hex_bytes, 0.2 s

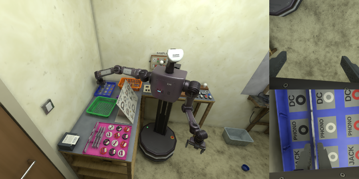R -427 962 1369, 3 96 26, 99 0 -14, 13. L 510 1037 549, 0 100 0, 89 0 -46, 110. Base. Camera 1818, 0 59 81, 100 0 0

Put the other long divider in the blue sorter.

7AE8106B88247AE7ECE1A800800800800800800000800800800
